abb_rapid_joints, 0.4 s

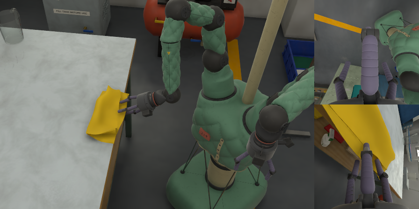R joints 3 -2 53 119 -130 69 68, 439 -325 826, 61 -62 -50, 35 -35 87, 51. L joints 3 -2 -9 119 -21 72 4, 369 302 1045, 0 0 -100, 0 -100 0, 102. Torso joints 95. Camera 1048 569 2027, -46 -50 -73, -77 64 4
T_ROB_R: MoveAbsJ [2.9,-2.3,52.7,119.5,-129.5,68.7,67.7], vmax, fine, tool0;
T_ROB_R: g_MoveTo 51.2;
T_ROB_L: MoveAbsJ [2.7,-1.6,-9.2,118.7,-21.1,72.3,3.8], vmax, fine, tool0;
T_ROB_L: g_MoveTo 102.0;
Set_torso [95.5];

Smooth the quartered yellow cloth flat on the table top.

T_ROB_R: MoveAbsJ [3.2,-2.1,52.8,119.2,-129.7,68.7,67.6], vmax, fine, tool0;
T_ROB_R: g_MoveTo 11.2;
